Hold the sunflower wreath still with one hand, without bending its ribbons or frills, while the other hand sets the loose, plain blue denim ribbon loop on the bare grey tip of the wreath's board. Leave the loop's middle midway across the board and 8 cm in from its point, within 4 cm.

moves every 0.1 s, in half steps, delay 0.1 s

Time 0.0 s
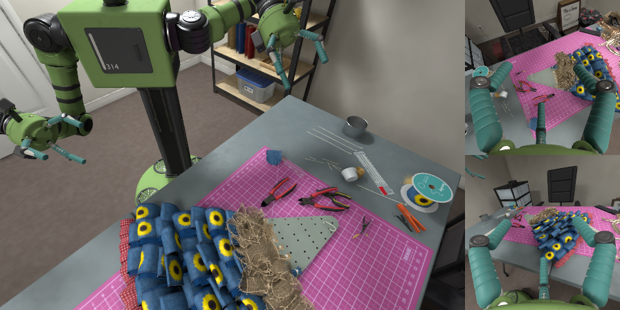C548 R407595341592507462468459415102e354638415 L536561363530550419423462448102e533549475

hold
Re476496503
Re439488506
Re406478506
Re387468506
Re382458502
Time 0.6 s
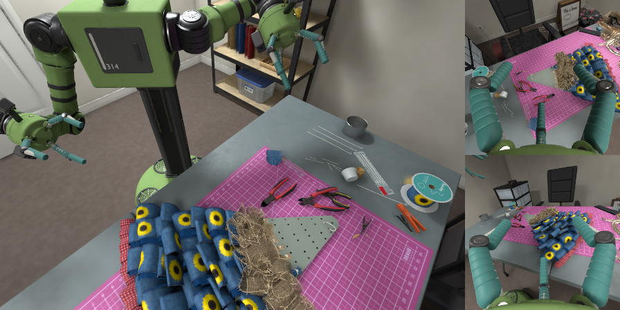C548 R408595341592507462468458415102e347637415 L536561363530550419423462448102e533549475

Re385448499
Re390440497
Re396434492
Re401428489
Re408422486
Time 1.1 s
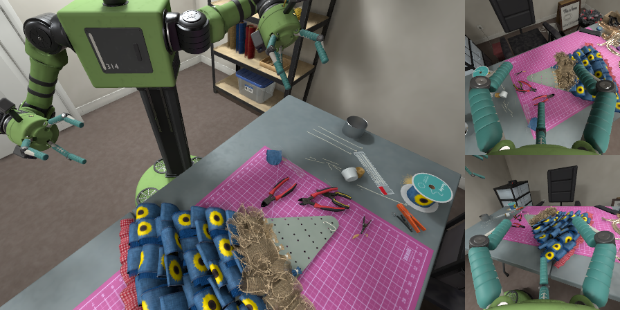C548 R408595341592507462468459415102e325627415 L536561363530550419423462448102e533549475

Re418418482
Re426418481
R500500500e437418480
Re446420479
Re454424479
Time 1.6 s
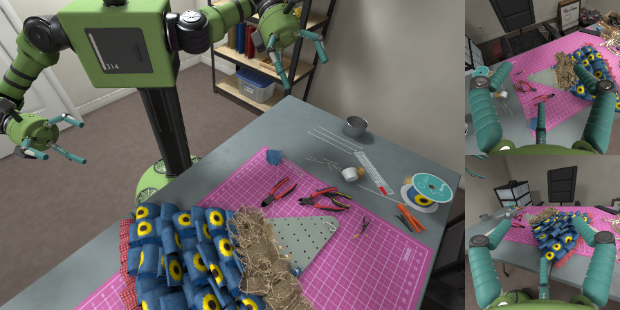C548 R408595341592507462468459415102e309611411 L536561363531550419423462448102e533549475

Re460428479
Re469434480
Re474440481
Re480448483
Re486454485
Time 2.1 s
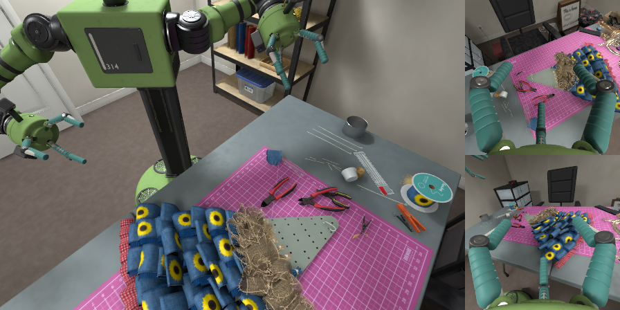C548 R408595341592507461468459415102e301597407 L536561363531550419423462448102e533549475

Re487460488
Re492464487
Re493470489
Re494476492
Re494476492
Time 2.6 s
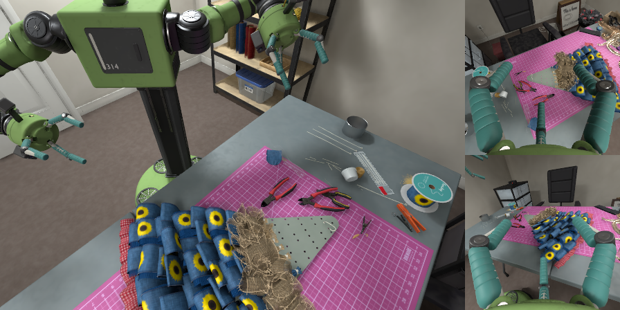C548 R408595341592507461467459415102e298589404 L536561363530550419423462448102e533549475

hold
Re495480494
R508500501 L504506501501502498500
R528500498499502502500 L514522509504506493500
R554498496501506503500 L528544517508512488500
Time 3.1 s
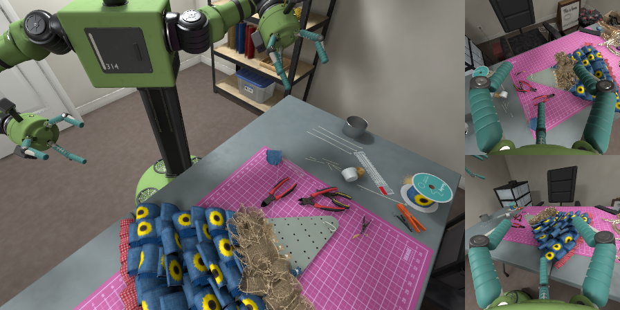C548 R408595341592507461468459415102e298585403 L536561363530550419423463448102e533549475

R582496494501510504500e536456406 L542566528510516480500
R599494493500512506500 L550584535514520477500
R614498492501514509500 L549600545515524473500e456518553
R624500493501516511500 L546612552517526472500e455516551
R632500494500516513500 L536622558517526472500e455518551
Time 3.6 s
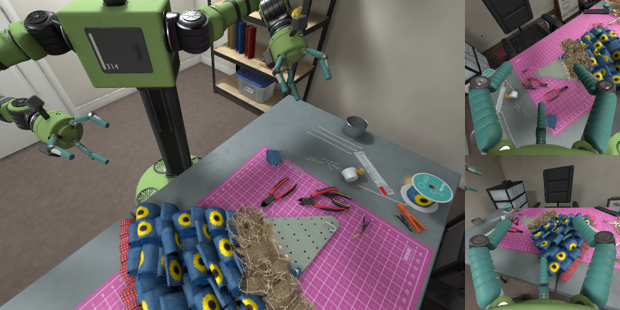C548 R425594340589509455463458417102e306579385 L544576369527552419413479456102e527551483

R637498493500516513500 L528628563517524472500e454510544
R641498492501516511500 L515630566517524472500e458492535
R638496493501518509500 L507630565517522472500e467450517
R628496494501516509500 L497618562515522473500e480426496
R615494494502514507500 L488606557514522477500e490436491
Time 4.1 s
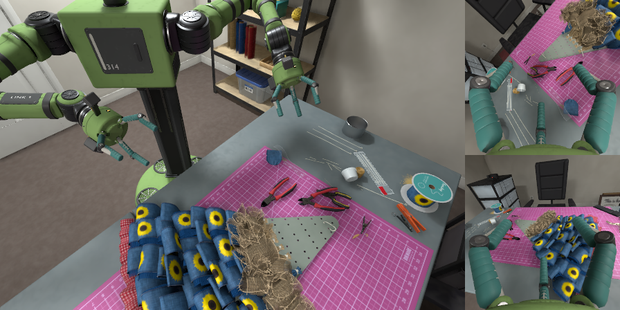C548 R452594338583516446457455421102e333574362 L549601381525556421405501470102e519552491

R607494494502514507500 L479598554515522480500e495468494
R602494495501512504500 L473592552515520480500e495498503
R602494495500512506500 L474590550515520480500e498512506
R604494495500512506500 L471592552514520477500e497524510
R611492493500514506500 L470598554516524476500e496536511
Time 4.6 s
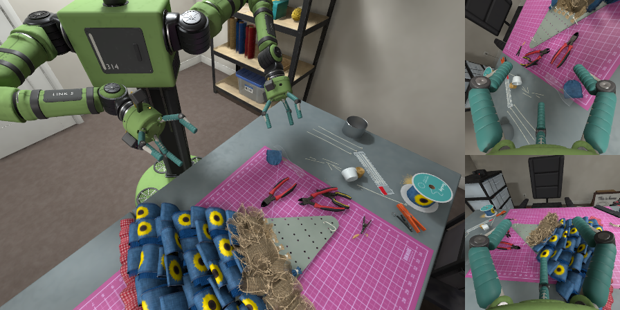C548 R473593337577520439453453425102e360571355 L545620391523559423403518484102e517546491

R613494494502514507500 L472600554517524474500e496542513
R606494496501512504500 L475594551517524474500e496542511
R589494497501510504500 L480580544514520477500e497536510
R570496497501508503500 L485562535512516483500e501524503
R549496497501506503500 L488542524508512488500e501514503
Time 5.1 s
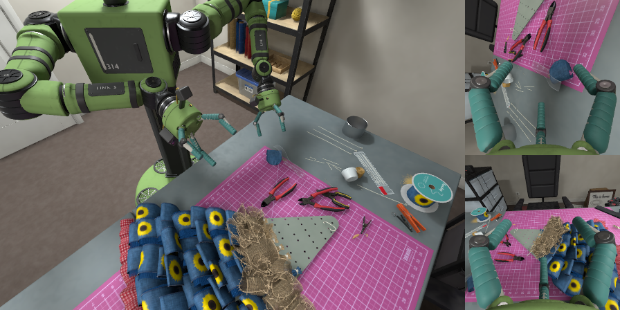C548 R494592336570523433449451429102e385569357 L540638401522563426406535501102e516554494

R530498497
L496510505
hold
hold
hold
L501520498500500500490
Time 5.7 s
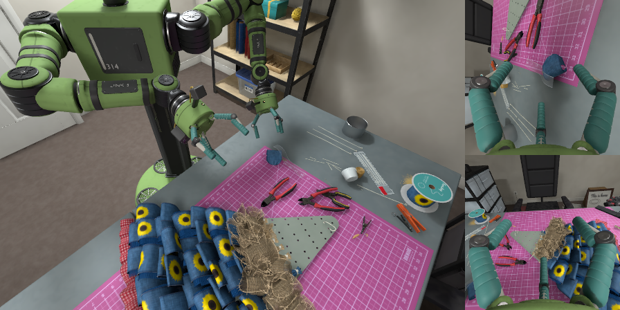C548 R499592335569524431448451430102e392569359 L539642404522564427408538506102e516557494

L502542492500502500500
L503568484500504500500
R500500500 L507578473
L511568459501504498500
L514550450
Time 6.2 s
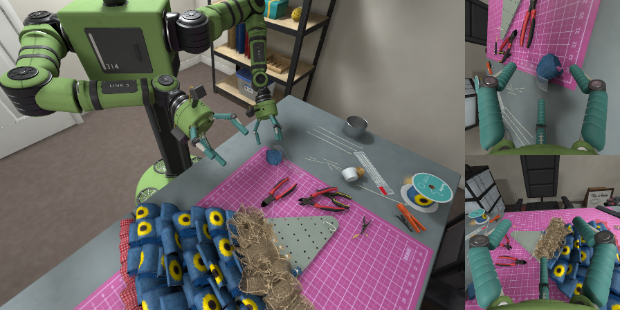C548 R499592335569524432448451430102e392569359 L539650402521564426408538507092e519565493

L513528452
L509514459502500501500
L506506475
hold
hold
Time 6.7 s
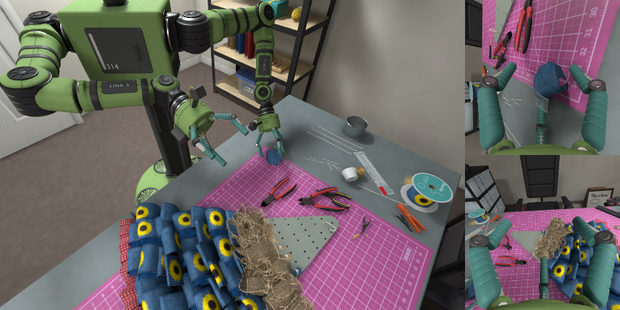C548 R499592335569524431448451430102e392569359 L542657393520564426408539509092e528570484

hold
hold
L501500498500500500460
L501500498500500500460
L501500498500500500460
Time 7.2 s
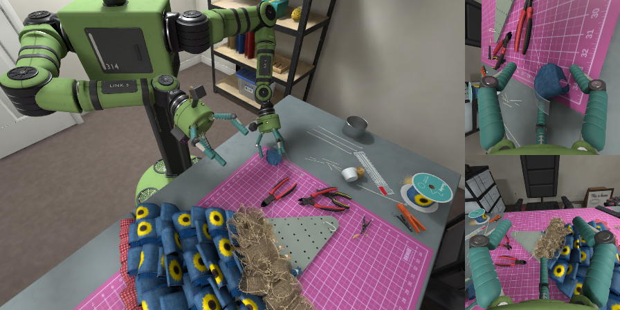C548 R499592335569524431447451430102e392569359 L542657393520565426408538509089e528570484

L500500500500500500469
L500500500
hold
hold
hold
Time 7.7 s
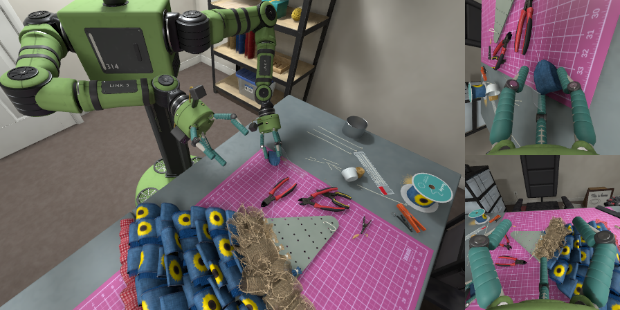C548 R499592335569524431447451430102e392569359 L542657393520565426408538509053e529570483

hold
hold
hold
hold
hold
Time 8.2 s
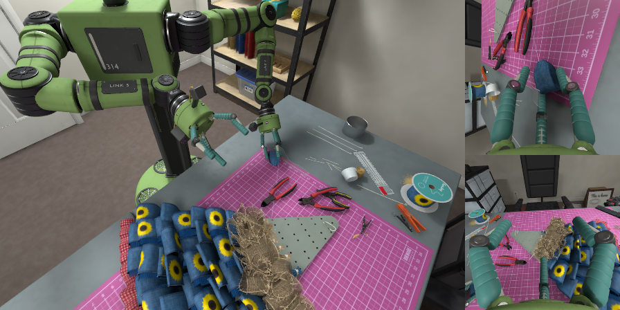C548 R499592335569524431448451430102e392569359 L542657393520565426408538509051e529570483

hold
L499498502505500506500
L499494502508500513500
L497490503516500524500
L495488503519500531500
L492488504524500537500
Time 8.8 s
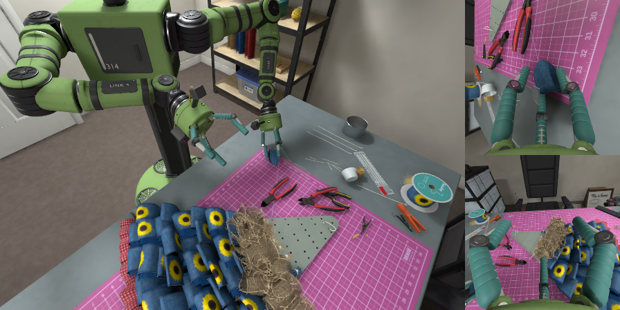C548 R499592335569524431447451430102e392569359 L542656393515570430405531510051e531566481

L491486503525500541500
L488486505527500542500
L486484504526500544500
L486486506528500543500
L483484507528500543500
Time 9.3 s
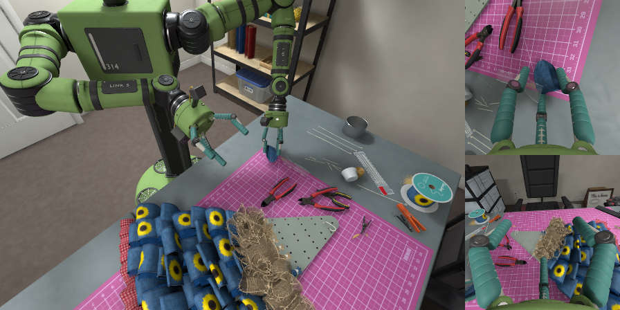C548 R499592335569524431447451430102e392569359 L540653394493582443401501513051e538549467

L480484510525500539500
L475482513521500534500
L463476524
L452474533503500505500
L449476534497500497500
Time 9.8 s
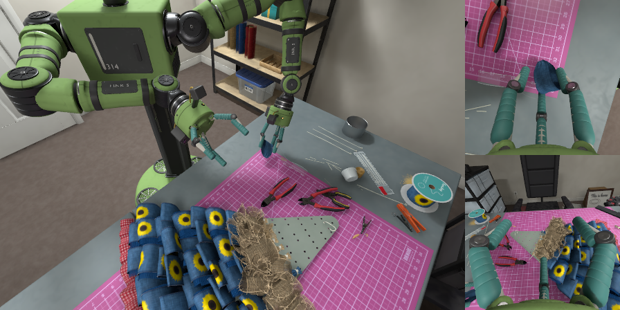C548 R499592335569524431447451430102e392569359 L535649397474586456403477511051e540540456

L455482530496500492500
L471488518497500495500
hold
hold
hold
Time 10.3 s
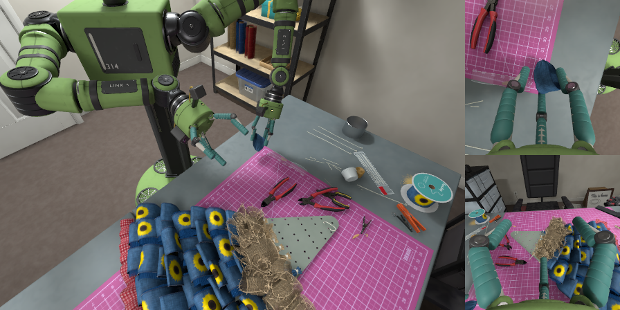C548 R499592335569524432447451430102e392569359 L528646402477586454403480511051e536536461

hold
L508498482497500495500
L521494460493500489500
L535490429489500482500
L548486408484500476500
L555484392482498471500
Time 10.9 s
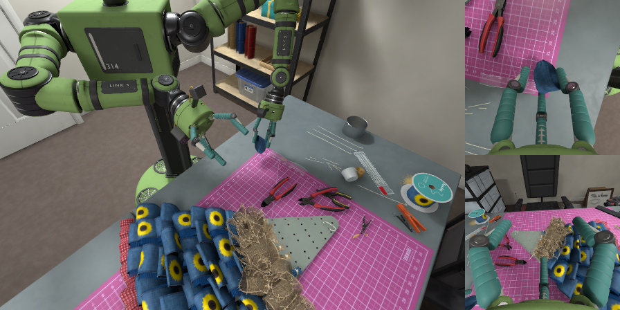C548 R499592335569524431447451430102e392569359 L531646397481585452402485512051e537536459

L560482383481498469500
L564480378479498468500
L565478376479498468500
L565478374477498467500
L565478376479498468500
